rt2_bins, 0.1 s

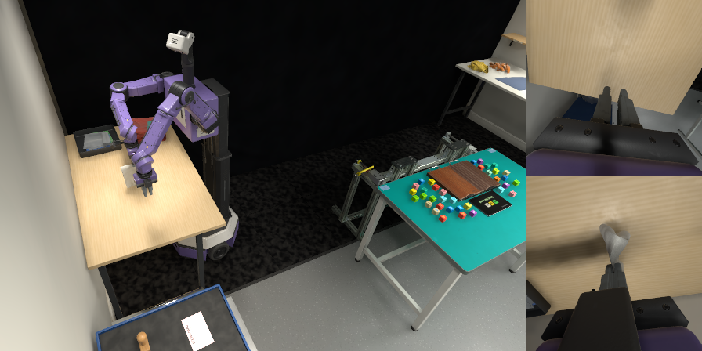R 431 89 983, 0 -1 -100, 16 99 -1, 3. L 469 382 1031, 0 -9 -100, -100 6 0, 16. Base. Camera 795 1629 2219, -48 -59 -65, -81 57 8

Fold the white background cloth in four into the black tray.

0 133 119 128 128 128 128 255 128 128 128 128 128 128 212 128 128 128
